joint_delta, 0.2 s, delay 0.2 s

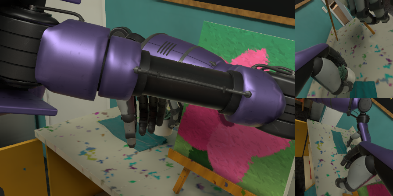R joints 73 35 -90 134 41 -72 59, 499 -21 190, 0 1 -100, 71 71 0, 61, tips 26 38 218, 37 125 219, 7 125 220, -22 126 212, -48 130 191. L joints 35 26 -35 101 55 -76 -26, 741 146 113, 10 1 -99, -41 91 -4, 71, tips 27 -32 218, 37 -126 219, 7 -132 220, -21 -124 213, -47 -150 193. Torso joints 675. Camera -277 -1143 824, 56 75 -36, 80 -60 -2

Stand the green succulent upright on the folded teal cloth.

R500499500500499498501499t500500500m500500500 L457585543541546516454485t501479497i499511499m500509498r500500500l499494498
